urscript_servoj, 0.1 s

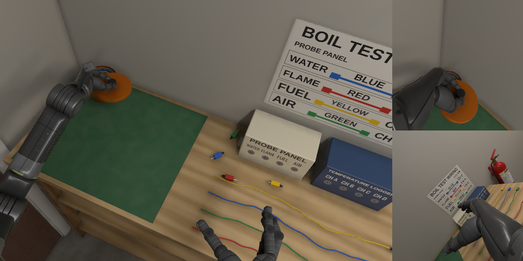R joints 42 3 -41 137 0 -90 113, 413 59 358, 43 89 -18, 90 -44 -3, 96, tips 15 -12 123, 21 106 124, 4 106 125, -13 107 122, -28 104 102. L joints 8 42 28 93 15 -62 84, 477 657 129, 76 -3 -65, -4 -100 0, 9, tips 15 -29 124, 16 -62 125, 7 -45 63, -10 -43 56, -22 -41 51. Torso joints 329. Base. Camera 218 -16 887, 40 40 -82, 78 -62 7
servoj([0.7398, 0.0518, -0.7150, 2.3981, -0.0035, -1.5717, 1.9738]) # right
rq_move(0) # right
set_thumb([0.015, -0.012, 0.123]) # right
set_index([0.021, 0.106, 0.124]) # right
set_middle([0.004, 0.106, 0.125]) # right
set_ring([-0.013, 0.107, 0.122]) # right
set_little([-0.028, 0.104, 0.102]) # right
servoj([0.1395, 0.7267, 0.4932, 1.6280, 0.2662, -1.0904, 1.4703]) # left
rq_move(230) # left
set_thumb([0.015, -0.029, 0.124]) # left
set_index([0.016, -0.062, 0.125]) # left
set_middle([0.007, -0.045, 0.063]) # left
set_ring([-0.010, -0.043, 0.056]) # left
set_little([-0.022, -0.041, 0.051]) # left
set_torso([0.329])
set_base([0.000, 0.000, 0.0000])

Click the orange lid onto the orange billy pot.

servoj([0.7411, 0.0514, -0.7138, 2.3983, -0.0022, -1.5725, 1.9735]) # right
servoj([0.2319, 0.7588, 0.4826, 1.4605, 0.1954, -1.0509, 1.5000]) # left
rq_move(255) # left
set_thumb([0.019, -0.067, 0.106]) # left
set_index([0.023, -0.025, 0.105]) # left
set_ring([-0.010, -0.042, 0.056]) # left
set_little([-0.021, -0.041, 0.052]) # left
set_base([0.000, 0.000, -0.0002])
